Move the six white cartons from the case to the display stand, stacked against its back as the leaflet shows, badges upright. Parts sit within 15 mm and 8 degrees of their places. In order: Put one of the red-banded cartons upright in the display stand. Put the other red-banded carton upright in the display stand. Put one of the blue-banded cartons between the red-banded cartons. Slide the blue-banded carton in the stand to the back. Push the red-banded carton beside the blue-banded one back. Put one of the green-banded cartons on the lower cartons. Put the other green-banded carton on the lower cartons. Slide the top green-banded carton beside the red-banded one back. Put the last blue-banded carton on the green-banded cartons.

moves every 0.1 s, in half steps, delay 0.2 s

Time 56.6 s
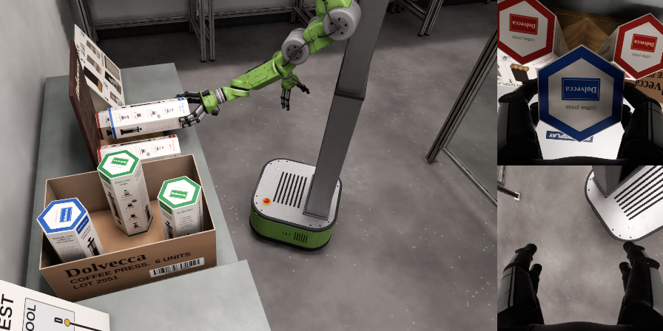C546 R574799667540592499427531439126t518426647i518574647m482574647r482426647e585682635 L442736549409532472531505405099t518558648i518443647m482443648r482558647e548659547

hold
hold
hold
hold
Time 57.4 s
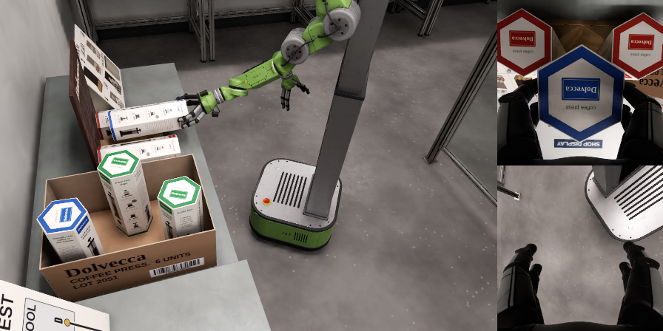C546 R574799667540592499427531439126t518426647i518574647m482574647r482426647e585682634 L442737549410533473529500404099t518558648i518443647m482443648r482558647e547660547

hold
L502514500
L500532498
L500542498
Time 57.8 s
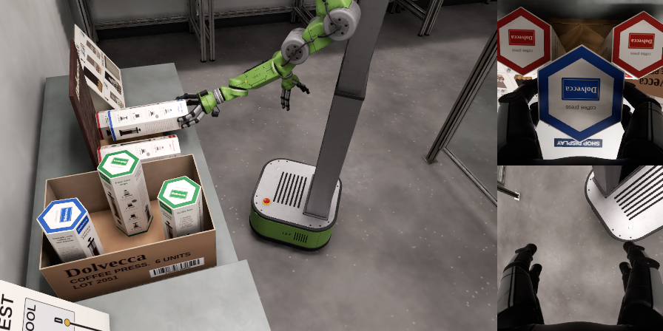C546 R574799667540592499427531439126t518426647i518574647m482574647r482426647e585682634 L442738549410533472529500404099t518558648i518443647m482443648r482558647e547660547

L500542500499502504500e485532505
Re498500500 L502546500e491538504
L504544499t500477500r500458497e487534505
Re500498500 L504536501e485524505
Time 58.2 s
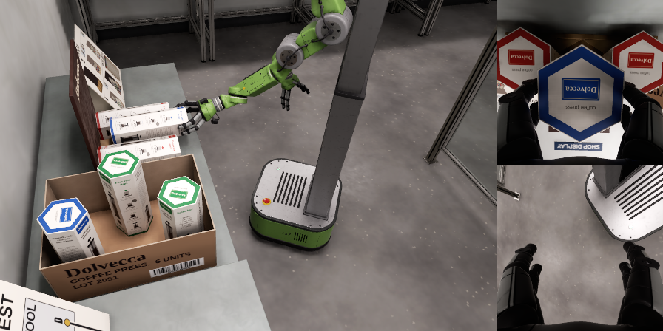C546 R574799667540592499427531439126t518426647i518574647m482574647r482426647e586682634 L441749548410533473529500404099t518558648i518443647m482443648r482558647e543668549

Re500500500 L504532501500500500500t500483501i500531499m500530500r500468500e485520505
Re498496502 L502522502t500494501i500510501m500510501r500489501e487514505
Re498496502 L502516500t500501500i500499500m500499500r500501500e489512504
L502508500t500501500i500499500m500499500r500501500e493506504
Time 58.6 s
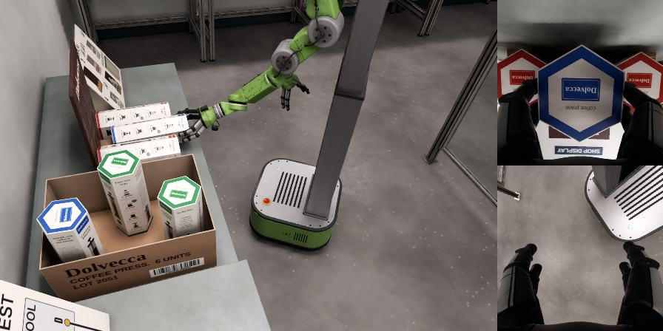C546 R574799667540592499427531439126t518426647i518574647m482574647r482426647e585682634 L441756548410534473529500404100t518559647i518443647m482443648r482559647e539672550

Lt500501500i500499500m500499500r500501500e496502501
Lt500502500i500499500m500499500r500501500
Lt500505500i500495500m500495500r500505500
Lt500508500i500491500m500490500r500509500
